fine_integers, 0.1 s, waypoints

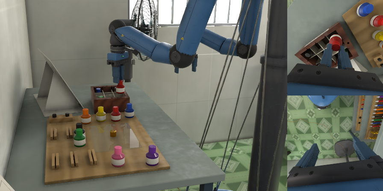R 391 -216 120, 0 0 -100, 54 84 0, 94. L 497 217 138, 0 0 -100, -4 100 0, 20. Base. Camera -396 1317 496, 54 -79 -29, -82 -57 1
39065,-21638,11978,8848,30126,11,9400,49671,21713,13841,650,-31398,-10,2005,0,0,0

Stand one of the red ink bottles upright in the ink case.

39042,-21597,12014,8847,30125,16,9400,49964,21355,13172,631,-31440,29,20,2,17,0
